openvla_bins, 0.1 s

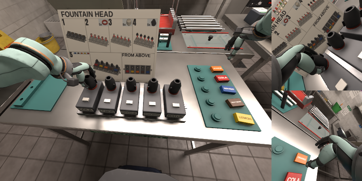R 423 -173 470, 3 59 81, 35 -76 55, 59, tips 13 3 105, 18 75 105, 4 75 105. L -188 -35 424, 3 59 81, -27 78 -56, 31, tips 13 -17 104, 18 -61 105, 3 -60 105. Base. Head 5 37. Camera 404, -3 -59 -81

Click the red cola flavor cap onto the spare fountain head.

128 128 128 128 128 128 188 128 128 128 128 128 128 128 128 128 128 128 128 129 142 146 49 128 128 129 128 128 128 128 128 128 128 128 128 128 128
